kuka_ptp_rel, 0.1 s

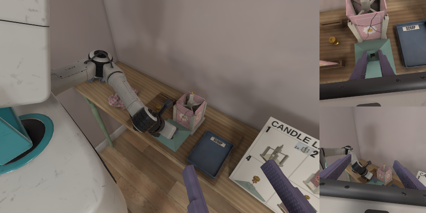R joints 0 38 67 141 -51 85 2, 278 -242 1266, 55 83 -7, 80 -55 -23, 128. L joints 79 19 -101 117 -139 93 109, 458 49 906, 57 8 -82, 13 -99 0, 32. Torso joints 402. Base. Camera 140 -243 1519, 44 51 -74, 73 -68 -4

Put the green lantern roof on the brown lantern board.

R: PTP_REL {A1 -0.01, A2 -0.03, A3 0.05, A4 -0.02, A5 0.04, A6 0.05, A7 -0.02}
L: PTP_REL {A1 -0.94, A2 -0.16, A3 -0.78, A4 -0.78, A5 -1.21, A6 -0.71, A7 0.24}
L: GRIP(24.9)
